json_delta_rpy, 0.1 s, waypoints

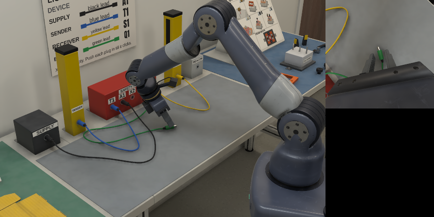R 487 -203 836, -38 -26 -89, -57 82 0, 31. Base. Camera 147 1142 1660, 23 -84 -49, -97 -25 -1

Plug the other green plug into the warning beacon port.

{"arm": {"position": {"x": -0.5, "y": -1.1, "z": -10.6}, "rotation": {"roll": 0.0, "pitch": -0.1, "yaw": 0.6}}, "base": {"forward": 0.7, "left": -0.1, "turn_left": 0.0}}
